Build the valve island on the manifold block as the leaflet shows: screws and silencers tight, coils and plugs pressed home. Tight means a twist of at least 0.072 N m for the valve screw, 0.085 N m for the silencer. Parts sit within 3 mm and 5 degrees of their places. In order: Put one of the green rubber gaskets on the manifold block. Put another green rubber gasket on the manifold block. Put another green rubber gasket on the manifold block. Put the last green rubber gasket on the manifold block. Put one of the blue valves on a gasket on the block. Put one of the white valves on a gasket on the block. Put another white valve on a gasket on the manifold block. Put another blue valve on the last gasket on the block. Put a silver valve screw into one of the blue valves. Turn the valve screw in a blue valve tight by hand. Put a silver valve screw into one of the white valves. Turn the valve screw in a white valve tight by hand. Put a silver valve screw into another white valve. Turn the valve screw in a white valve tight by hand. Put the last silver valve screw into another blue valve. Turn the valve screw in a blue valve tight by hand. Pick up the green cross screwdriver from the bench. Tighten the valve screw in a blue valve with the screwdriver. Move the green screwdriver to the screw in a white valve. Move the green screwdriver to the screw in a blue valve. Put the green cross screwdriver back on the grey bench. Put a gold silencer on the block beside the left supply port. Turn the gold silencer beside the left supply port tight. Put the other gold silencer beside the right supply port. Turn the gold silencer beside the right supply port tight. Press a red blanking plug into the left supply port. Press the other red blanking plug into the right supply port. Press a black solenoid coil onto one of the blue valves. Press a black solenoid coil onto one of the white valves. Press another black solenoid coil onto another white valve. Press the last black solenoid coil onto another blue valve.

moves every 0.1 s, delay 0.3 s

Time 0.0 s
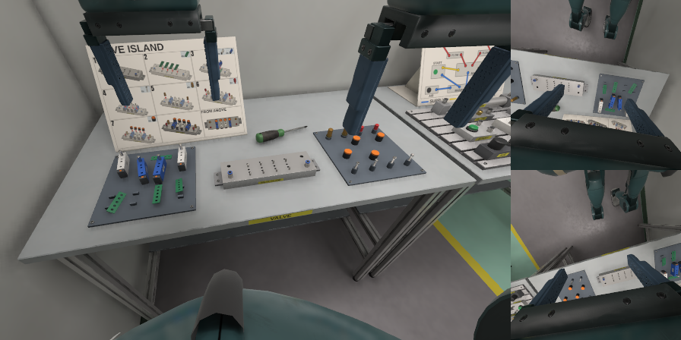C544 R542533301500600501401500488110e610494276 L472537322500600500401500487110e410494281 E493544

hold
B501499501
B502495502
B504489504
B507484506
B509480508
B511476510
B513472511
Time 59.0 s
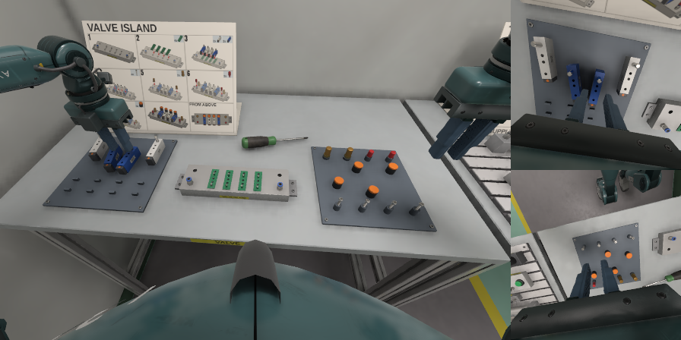C548 R578562314500600500400500507020e629515260 L417595352499600499599501488029e385529285 E500548

L500518500
L499515500
L499510500
L500505500
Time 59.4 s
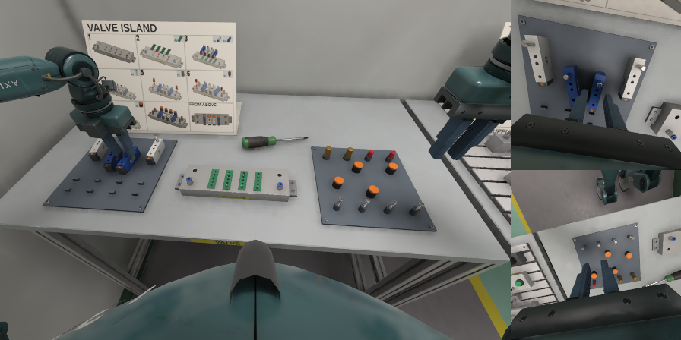C548 R578562314500600500400500507020e629515260 L417601352499600499599500487029e385532285 E500548

hold
hold
L500500500500500500481
hold
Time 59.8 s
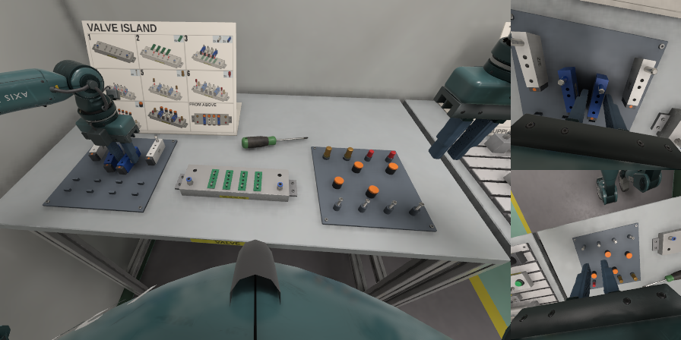C548 R578562314500600500400500507020e629515260 L417605352499600499599501487029e385533285 E500548

hold
hold
hold
hold
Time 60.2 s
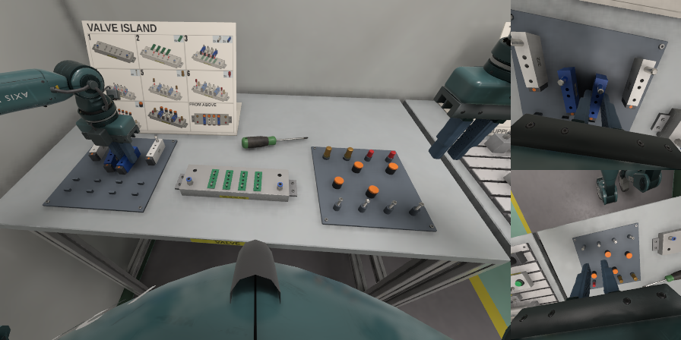C548 R578562314500600500400500507020e629515260 L417605352499600499599501487018e385533286 E500548

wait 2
L501489500
L504478499
L517471496500499500500e502484500
L530470493
L542477491500499500500
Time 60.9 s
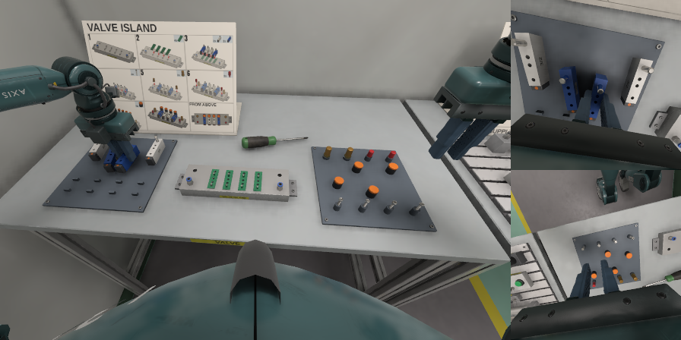C548 R578562314500600500400500507020e629515260 L417602352499600500599500487017e385533285 E500548

L548487489500499500500
L551495488
L552498489500499500500
L552499489
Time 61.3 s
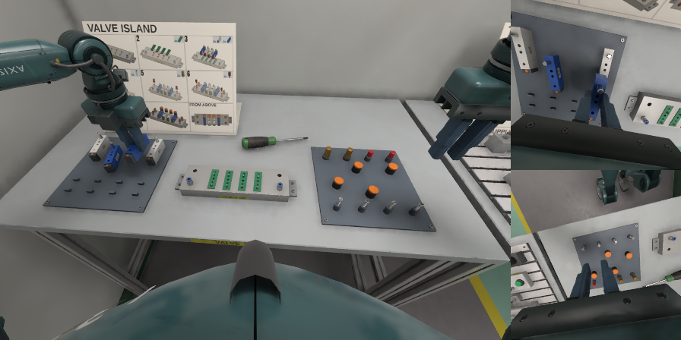C548 R578563314500600500400500507020e629515260 L431592348499600500599501489017e387527287 E500548

L552500489499499500500
L552500489e530494520
L551500489500499499500e531493518
L552500488
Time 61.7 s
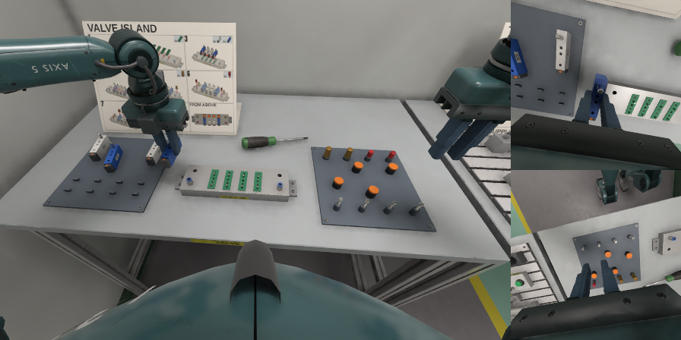C548 R578563314500600500400500507020e629515260 L454591344499600500600501490017e396525295 E500548

L552500488
L551500489500499500500
L550502489
L546504490
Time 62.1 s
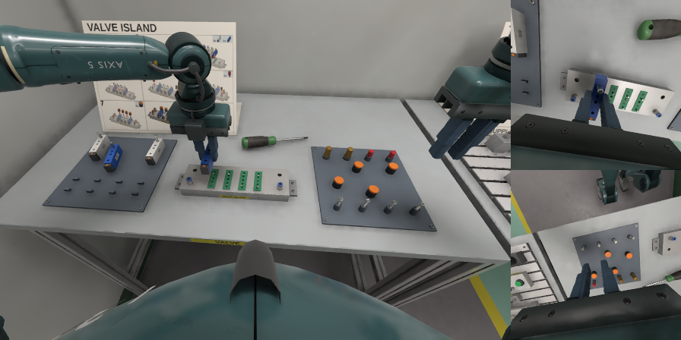C548 R578562314500600500400500507020e629515260 L477591338500600499600500491017e410523303 E500548

L539506492500499499500
L524509495
L510511498
L502508499
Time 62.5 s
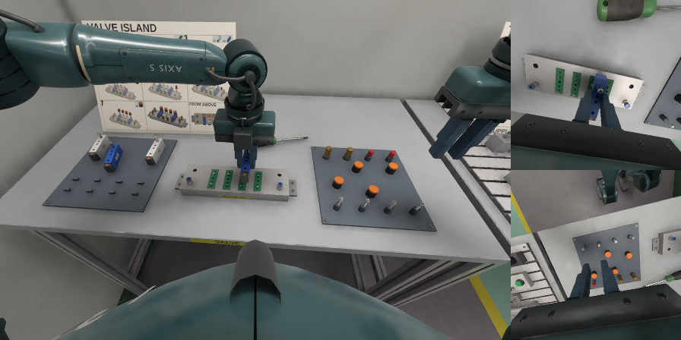C548 R578562314500600500400500507020e629515260 L498592334499600499600501492017e427523309 E500548

hold
hold
hold
L500501500
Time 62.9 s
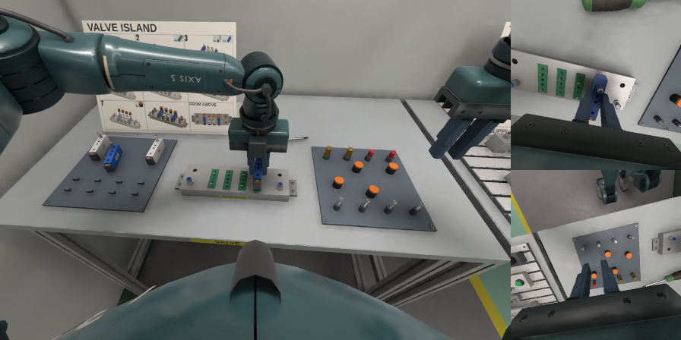C548 R578562314500600500400500507020e629515260 L503596333500600499600500493017e432525311 E500548

L500502500
L500504499
L500505499
L500505500
L500505500
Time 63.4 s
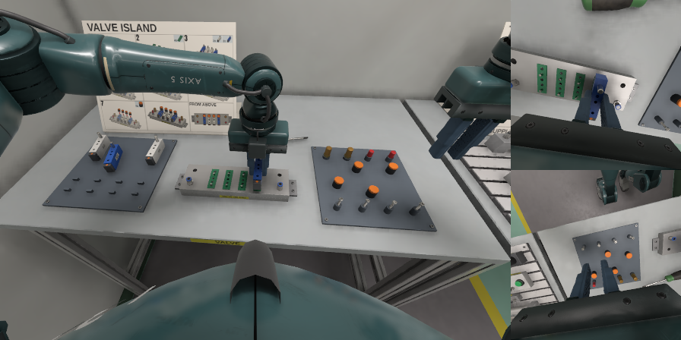C548 R578562314500600500400500507020e629515260 L503596333500600499600500493017e432526311 E500548

L500505500
L500506500
L500504500
hold
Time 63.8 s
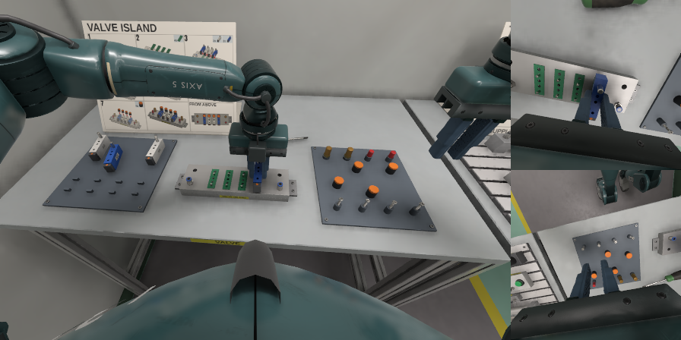C548 R578562314500600500400500507020e629515260 L503598333500600499600500493017e432527311 E500548

hold
L500501500500500500510
L500501500500500500507
hold
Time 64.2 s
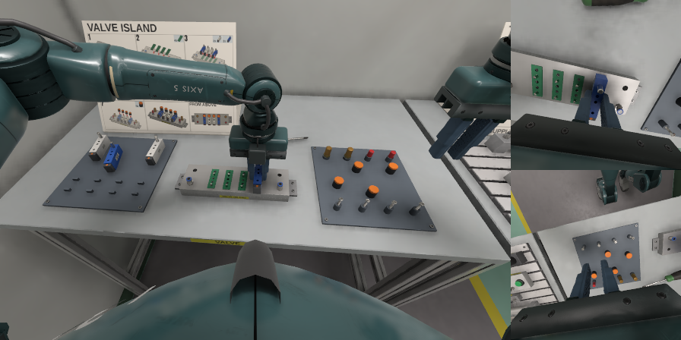C548 R578562314500600500400500507020e629515260 L503600333500600499600500493017e432528311 E500548

hold
L500494500
L500484500
L493475502500500500505
